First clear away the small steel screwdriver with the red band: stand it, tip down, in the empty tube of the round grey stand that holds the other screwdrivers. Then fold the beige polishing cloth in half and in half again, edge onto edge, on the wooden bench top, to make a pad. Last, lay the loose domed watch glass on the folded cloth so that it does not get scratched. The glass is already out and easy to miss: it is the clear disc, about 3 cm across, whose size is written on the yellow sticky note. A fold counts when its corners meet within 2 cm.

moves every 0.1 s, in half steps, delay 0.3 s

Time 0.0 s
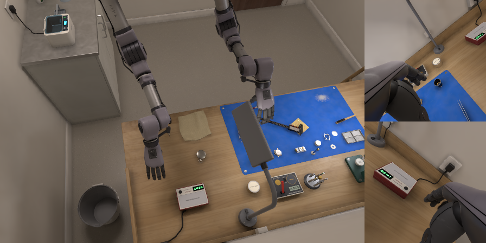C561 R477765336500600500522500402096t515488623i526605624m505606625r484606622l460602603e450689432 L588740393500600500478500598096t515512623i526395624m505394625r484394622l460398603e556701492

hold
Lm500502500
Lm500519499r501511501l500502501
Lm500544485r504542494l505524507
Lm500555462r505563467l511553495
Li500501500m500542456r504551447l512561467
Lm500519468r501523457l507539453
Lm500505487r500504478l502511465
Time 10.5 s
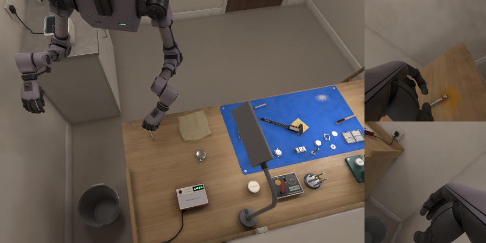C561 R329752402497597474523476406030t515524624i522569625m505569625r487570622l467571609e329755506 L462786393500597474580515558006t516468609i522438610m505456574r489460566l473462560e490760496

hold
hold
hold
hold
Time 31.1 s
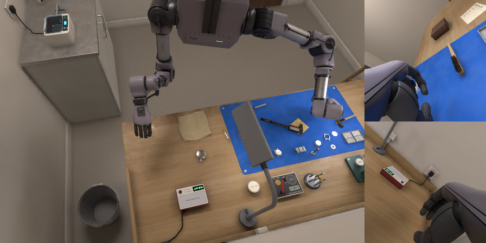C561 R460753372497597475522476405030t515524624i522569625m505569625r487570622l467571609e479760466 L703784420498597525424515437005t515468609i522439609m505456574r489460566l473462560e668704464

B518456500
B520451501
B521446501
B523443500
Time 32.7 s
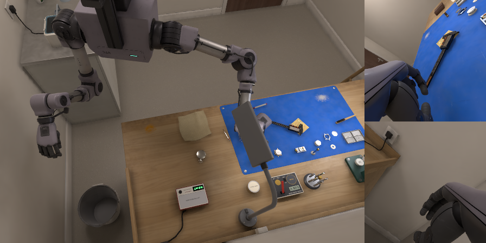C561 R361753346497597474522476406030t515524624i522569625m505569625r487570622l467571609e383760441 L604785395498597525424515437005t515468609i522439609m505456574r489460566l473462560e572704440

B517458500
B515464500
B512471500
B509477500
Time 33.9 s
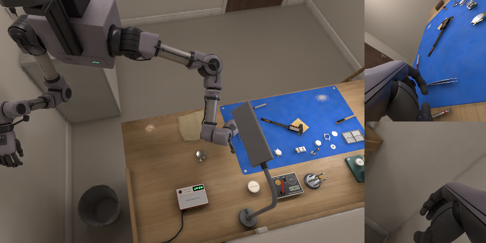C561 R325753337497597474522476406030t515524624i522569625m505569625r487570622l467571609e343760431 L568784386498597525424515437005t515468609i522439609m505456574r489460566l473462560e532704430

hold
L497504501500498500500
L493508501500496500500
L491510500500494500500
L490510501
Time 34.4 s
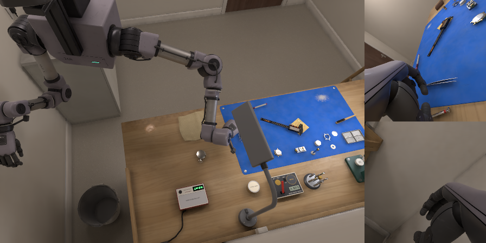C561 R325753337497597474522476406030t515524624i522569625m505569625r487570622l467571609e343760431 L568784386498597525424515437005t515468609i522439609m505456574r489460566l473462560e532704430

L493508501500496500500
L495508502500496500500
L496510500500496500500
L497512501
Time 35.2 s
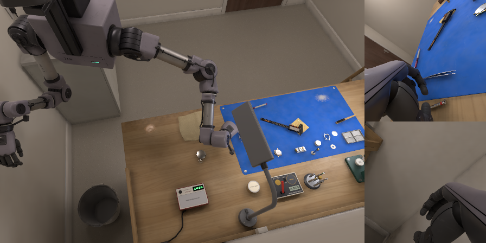C561 R325753337497597474522476406030t515524624i522569625m505569625r487570622l467571609e343760431 L565789386496597525428515432005t515468609i522439609m505456574r489460566l473462560e528714431

L500512500
L500512500
L500512500
L500512500
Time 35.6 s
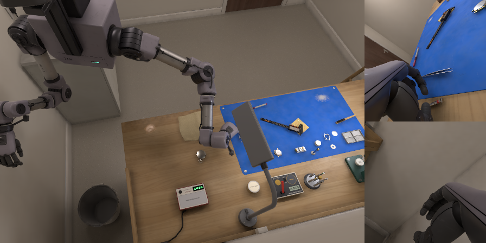C561 R325753337497597474522476406030t515524624i522569625m505569625r487570622l467571609e343760431 L565791386496597525428515432005t515468609i522439609m505456574r489460566l473462560e526718431

L500510500
L500510500
L500508500
L500506500
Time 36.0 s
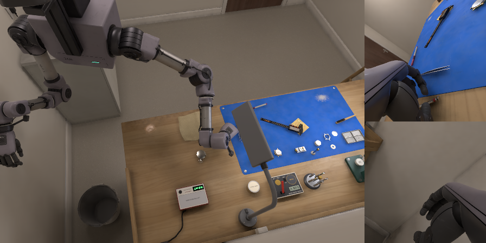C561 R325753337497597474522476406030t515524624i522569625m505569625r487570622l467571609e343760431 L565794386496597525428515432005t515468609i522439609m505456574r489460566l473462560e524722431

L500506500
L500508500
L500508500
L500500500
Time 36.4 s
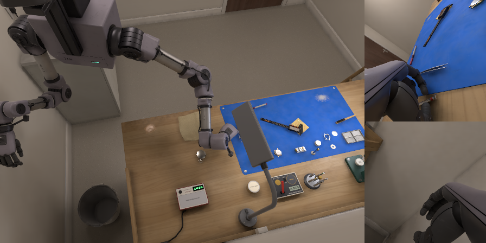C561 R325753337497597474522476406030t515524624i522569625m505569625r487570622l467571609e343760431 L565795386496597525428515432005t515468609i522439609m505456574r489460566l473462560e522724430

Lt502501501
hold
hold
hold
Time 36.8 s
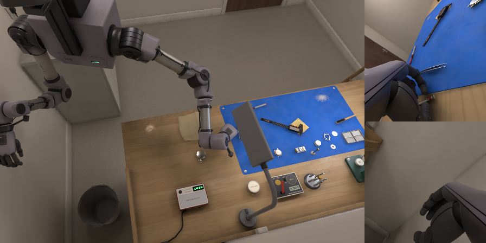C561 R325753337497597474522476406030t515524624i522569625m505569625r487570622l467571609e343760431 L565796386496597525428515432004t515467608i522440609m505456574r489460566l473462560e522725430

hold
Lt500499500i500501500
Lt500495500i500505500
hold
Li500505500
Lt500497500i500505500
Lt500497500i500505500
Lt500497500i500505500
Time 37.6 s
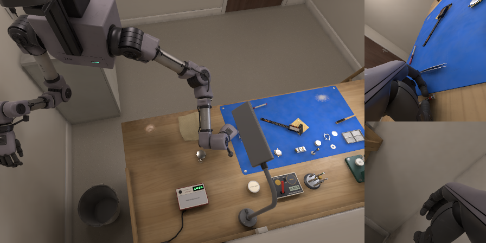C561 R325753337497597474522476406030t515524624i522569625m505569625r487570622l467571609e343760431 L565796386496597525428515432000t515463608i522444609m505456574r489460566l473462560e522725430

Lt500500499i500501499
L500504500t501498498i500503497m500500499r500500499l500500499
Lt501495497i499505496m500500497r500500497l500500497
hold
Lm500500497r500500497
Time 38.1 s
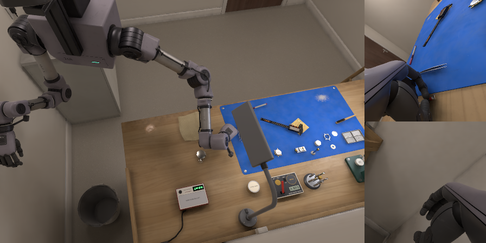C561 R325753337497597474522476406030t515524624i522569625m505569625r487570622l467571609e343760431 L565796386496597525428515432000t515462609i521448610m505456574r489460566l473462560e522724430

L499502502m500500497r500500497l500500498
L499504502m500500497l500500498
Lm500500497r500500497l500500498
Lm500500497r500499497l500500498
hold
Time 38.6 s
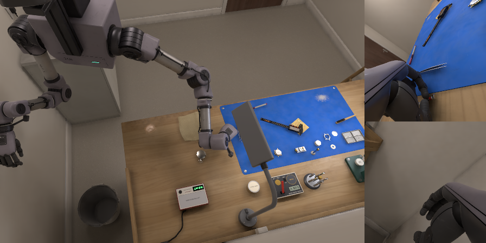C561 R325753337497597474522476406030t515524624i522569625m505569625r487570622l467571609e343760431 L565796386497597525428515432000t515462608i521448609m505456569r489460561l473462556e521725430

Lt502495498m500500497r500499498l500499498
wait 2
L499496502m500499498r500499499l500499499
L499490502
L500484500
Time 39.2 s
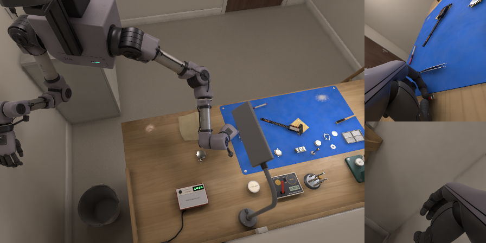C561 R325753337497597474522476406030t515524624i522569625m505569625r487570622l467571609e343760431 L565796386497597525428515432000t515462608i521448609m505456565r488459557l473462553e521725430

L500482500r500499499l500499499
L501476498
L500472500
L502468501
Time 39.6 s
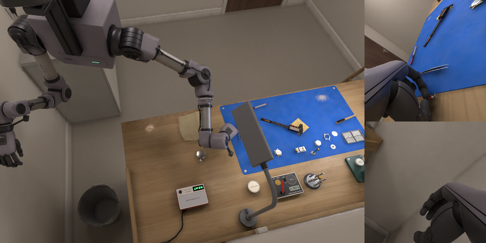C561 R325753337497597474522476406030t515524624i522569625m505569625r487570622l467571609e343760431 L565794387497597525428515432000t515462608i521448609m505455563r488458556l472461552e523723431

L502466501
L500466500
L500470500
L500480500
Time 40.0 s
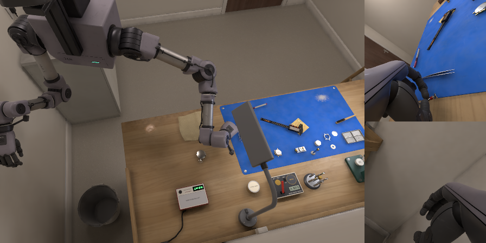C561 R325753337497597474522476406030t515524624i522569625m505569625r487570622l467571609e343760431 L565789387497597525428515432000t515462608i521448609m505455563r488457556l472460551e528714431

hold
hold
hold
L501500498
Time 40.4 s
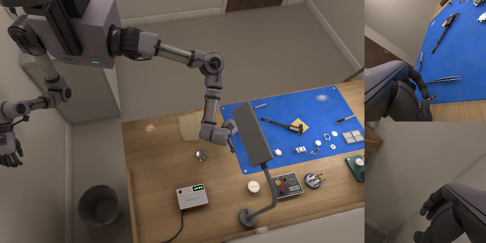C561 R325753337497597474522476406030t515524624i522569625m505569625r487570622l467571609e343760431 L565783387497597525428515433000t515462608i521448609m505455563r488457556l472460551e533700429

B499504500
B496510500
B493517500
B490524500
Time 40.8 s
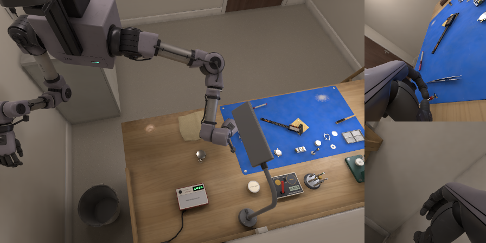C561 R325753337497597474522476406030t515524624i522569625m505569625r487570622l467571609e343760431 L565782386496597525428515432000t515462608i521448609m505455563r488457556l472460551e533700428

B487531500
B485538500
L503498502 B483543500
B481549501
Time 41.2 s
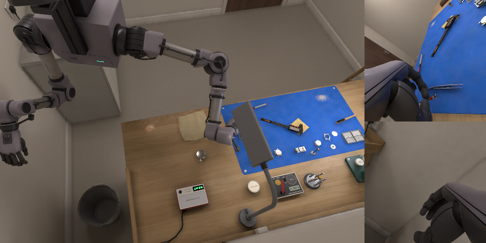C561 R332753339497597474522476406030t515524624i522569625m505569625r487570622l467571609e349760432 L572783388496597525428515432000t515462608i521448609m505455563r488457556l472460551e540700430

B478554501
B477559500
B475562500
B474564500
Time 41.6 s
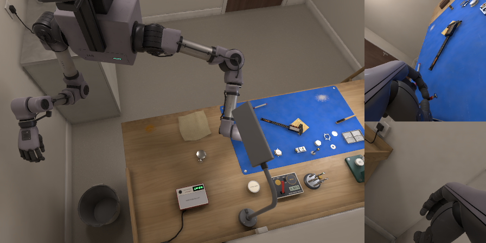C561 R350752343497597474522476406030t515524624i522569625m505569625r487570622l467571609e368760437 L590783393496597525428515432000t515462608i521448609m505455563r488457556l472460551e558700435

B474565500
B474566500
B473568501
B473568501
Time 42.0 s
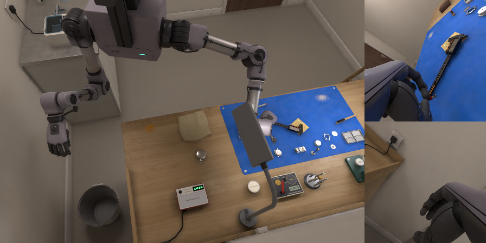C561 R378753350497597474523476406030t515524624i522569625m505569625r487570622l467571609e395760444 L618782400497597525428515432000t515462608i521448609m505455563r488457556l472460551e586700442

B474566500
B474566500
B475562500
B476559500
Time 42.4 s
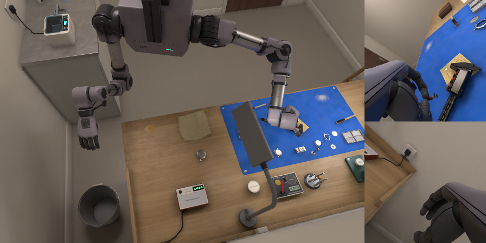C561 R409753358497597475523476406030t515524624i522569625m505569625r487570622l467571609e425760452 L648782408497597525428515432000t515462608i521448609m505455563r488457556l472460551e616700450

B477556500
B479551501
B482546501
B485539500
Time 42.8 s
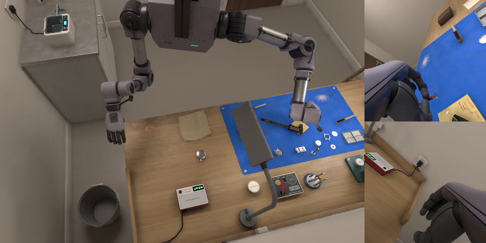C561 R436753365497597474523476406030t515524624i522569625m505569625r487570622l467571609e453760459 L676783415496597525428515432000t515462608i521448609m505455563r488457556l472460551e644700457

B487533500
B489527500
B491521500
B495514500
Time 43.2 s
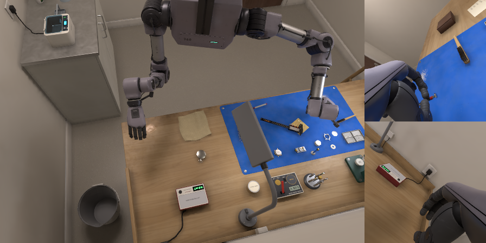C561 R457753371497597474523476406030t515524624i522569625m505569625r487570622l467571609e474760464 L697782421496597525428515432000t515462608i521448609m505455563r488457556l472460551e665700463

hold
hold
hold
hold
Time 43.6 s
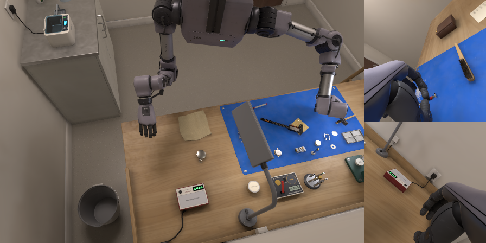C561 R467753373497597474523476406030t515524624i522569625m505569625r487570622l467571609e484760467 L707782424496597525428515432000t515462608i521448609m505455563r488457556l472460551e674700465

hold
hold
hold
L497494485496500500500
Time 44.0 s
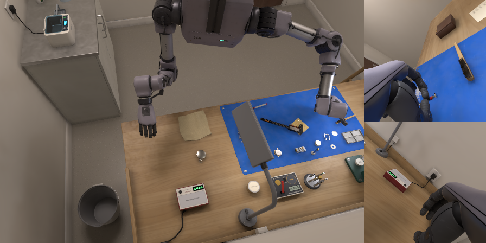C561 R467753373497597474523476406030t515524624i522569625m505569625r487570622l467571609e484760467 L706783423496597525428515432000t515462608i521448609m505455563r488457556l472460551e674700465

L495486468493502501500
L491478450487504502500
L487474438485504503500
L480468420478508506500
